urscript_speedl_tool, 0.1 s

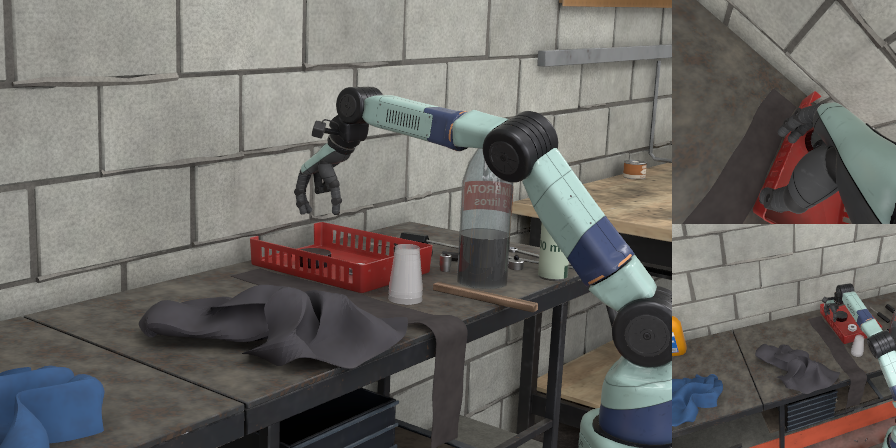R -22 434 2087, 10 99 -7, -77 12 63, 66, tips 15 7 125, 24 87 126, 6 87 125, -10 41 66, -21 39 60. Camera 1524, 1 22 98, 100 -2 0

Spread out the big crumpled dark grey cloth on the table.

speedl(in_tool([0.245, -0.080, 0.009, 0.23, -0.05, -0.20]), a=5)
rq_move(79)
set_thumb([0.000, 0.000, 0.000])
set_index([0.000, 0.000, 0.000])
set_middle([0.000, 0.000, 0.000])
set_ring([0.000, 0.000, 0.000])
set_little([0.000, 0.000, 0.000])
